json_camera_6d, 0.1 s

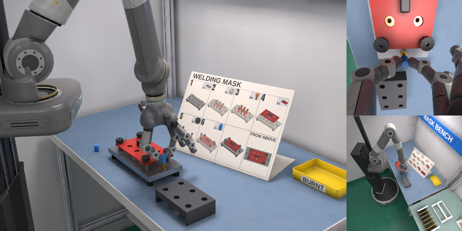R -35 122 1339, 10 92 39, 84 -28 46, 9, tips 0 -16 175, 30 96 176, 0 16 177, -30 97 176. Base. Camera 685, -3 -93 -36
{"arm": {"position": [-0.035, 0.122, 1.339], "rotation": [-0.528, -0.285, 0.800, 0.844, -0.283, 0.456], "gripper": 0.009, "thumb": [0.000, -0.016, 0.175], "index": [0.030, 0.096, 0.176], "middle": [0.000, 0.016, 0.177], "ring": [-0.030, 0.097, 0.176]}, "base": [0.000, 0.000, 0.000]}

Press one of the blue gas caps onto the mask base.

{"arm": {"position": [-0.034, 0.122, 1.338], "rotation": [-0.525, -0.289, 0.801, 0.846, -0.282, 0.453], "gripper": 0.000, "thumb": [0.000, 0.009, 0.161], "index": [0.030, 0.096, 0.176], "middle": [0.000, -0.023, 0.154], "ring": [-0.030, 0.098, 0.176]}, "base": [0.000, 0.000, 0.000]}
